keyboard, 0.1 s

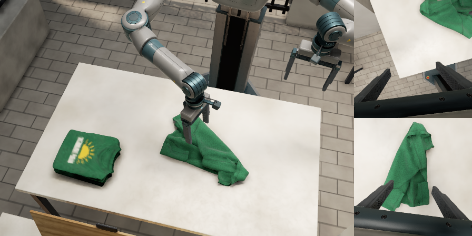R 86 1239 757, 9 99 -8, -59 -1 -81, 108. L 468 1036 842, 0 100 0, -93 0 37, 128. Base. Camera 1405, 0 84 55, 100 0 0

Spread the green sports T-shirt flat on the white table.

R> a16 f7 w7 i1 q2 j1 z8
